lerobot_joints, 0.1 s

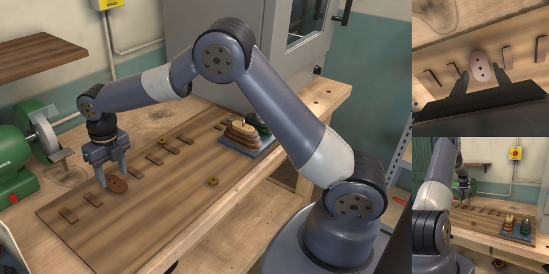R joints -21 53 60 0 67 21, 590 207 932, 0 0 -100, 1 -100 0, 56. Torso joints 516. Base. Camera -35 562 1536, 53 -62 -58, -76 -65 0
{"j1.pos": -21.3, "j2.pos": 52.7, "j3.pos": 60.5, "j4.pos": 0.1, "j5.pos": 67.0, "j6.pos": 21.0, "grip.pos": 51, "t1.pos": 515.5, "forward.pos": 0.0, "left.pos": 0.0, "turn_left.pos": 0.0}

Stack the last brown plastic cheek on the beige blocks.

{"j1.pos": -21.4, "j2.pos": 53.0, "j3.pos": 61.0, "j4.pos": 0.1, "j5.pos": 66.2, "j6.pos": 21.0, "grip.pos": 51, "t1.pos": 515.5, "forward.pos": 0.0, "left.pos": 0.0, "turn_left.pos": 0.0}
